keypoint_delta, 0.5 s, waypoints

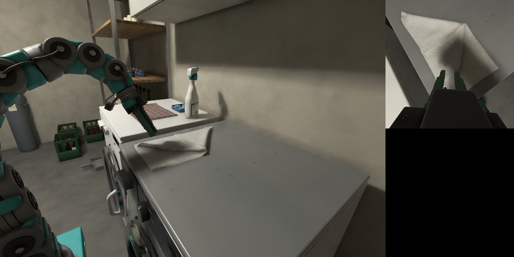R -143 248 594, 50 87 -2, -6 2 -100, 23. Camera 1155, 1 37 93, 100 -2 0

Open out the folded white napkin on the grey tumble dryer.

R464498473494506487486505488
